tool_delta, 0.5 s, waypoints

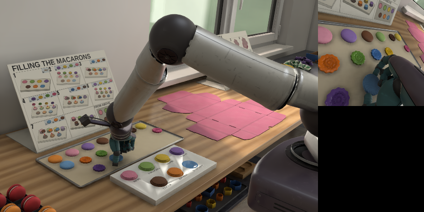R -94 591 1079, 0 100 0, 0 0 100, 24, tips 16 19 107, 16 74 108, 6 44 69, -10 41 61, -21 40 55. Camera 599, 2 34 94, 100 -7 0

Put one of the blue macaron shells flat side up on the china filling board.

R414496467500500486497t500501500i500498500m500500501r500500501l501500501
